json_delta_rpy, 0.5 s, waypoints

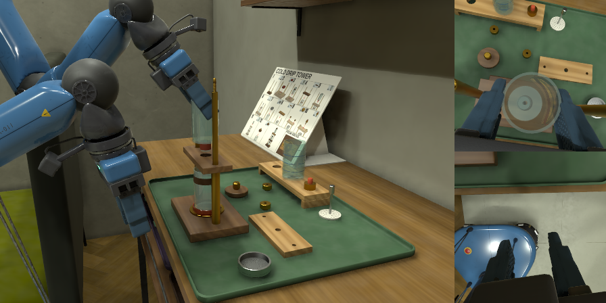R 361 -279 94, 21 3 -98, 15 -99 0, 40. L 522 -142 244, 57 -1 -82, -1 -100 1, 54. Base. Camera 309 -857 378, 33 90 -29, 94 -34 0

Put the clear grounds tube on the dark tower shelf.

{"right": {"position": {"x": -0.1, "y": -0.1, "z": -0.1}}, "left": {"position": {"x": 0.7, "y": 0.3, "z": -4.8}, "grip": 0.47}, "base": {"forward": 0.1, "left": 0.0, "turn_left": 0.0}}
